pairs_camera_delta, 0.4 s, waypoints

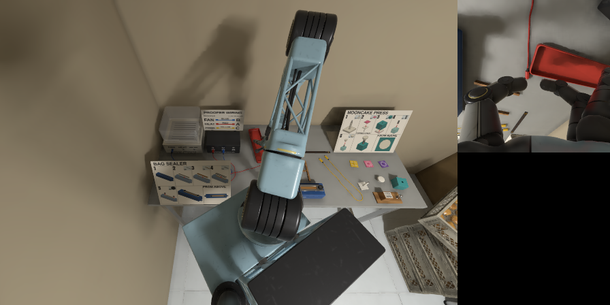R 249 17 1179, 5 45 89, -39 -81 44, 22, tips 0 -24 158, 30 125 157, 0 22 160, -30 125 157. Base. Head -32 57. Camera 1097, 0 -54 -84

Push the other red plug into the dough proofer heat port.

position x=+44 y=+24 z=+46 rotation rx=-1.7 ry=+13.0 rz=+23.4 grip=+1 thumb thumb_x=+0 thumb_y=+0 thumb_z=+0 index index_x=+0 index_y=+0 index_z=+0 middle middle_x=+0 middle_y=+0 middle_z=+0 ring ring_x=+0 ring_y=+0 ring_z=+0 | base forward=+0 left=+0 turn_left=+0.0
